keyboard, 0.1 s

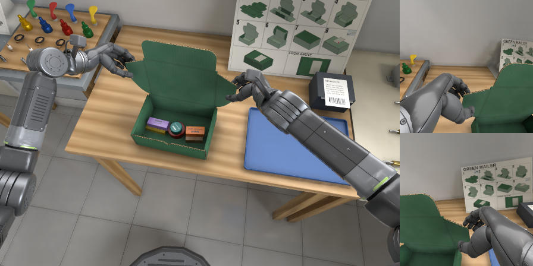R 87 554 425, -63 72 30, 43 0 90, 37, tips 15 21 124, 22 73 126, 4 73 125, -12 73 122, -27 75 110. L -218 556 510, 69 72 -2, -3 0 -100, 30, tips 15 -24 124, 21 -69 125, 4 -69 125, -12 -70 122, -27 -71 109. Base. Camera 1528, -1 89 46, 100 1 0

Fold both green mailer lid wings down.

R> a3 f1 w2 x8 thumb 0 7 0 index -1 -7 -1 middle 0 -5 0 ring 0 -6 0 little -1 -4 0 L> a1 r1 x6 thumb 0 -5 0 index 0 5 1 middle 0 4 0 ring 0 5 0 little 0 5 0
